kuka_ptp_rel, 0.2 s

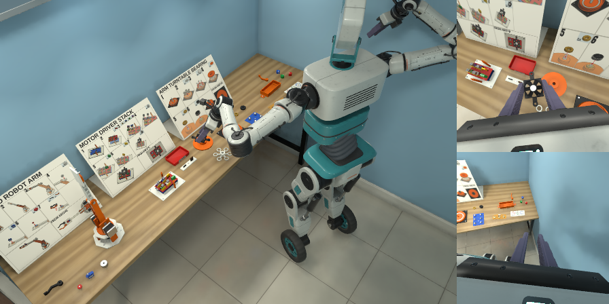R joints 66 130 5 132 -37 92 34, 213 -319 481, 57 1 -82, 1 -100 0, 25. L joints 107 106 -118 125 -131 74 76, 359 557 132, 34 39 -85, 75 -66 0, 49. Torso joints 377. Base. Camera -888 1035 1403, 62 -31 -72, -49 -87 -4

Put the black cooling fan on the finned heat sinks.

R: PTP_REL {A1 -0.12, A2 0.03, A3 0.09, A4 -0.10, A5 0.02, A6 0.01, A7 -0.03}
L: PTP_REL {A1 -0.82, A2 7.63, A3 4.40, A4 -6.58, A5 6.56, A6 -6.98, A7 -20.05}
L: GRIP(38.7)
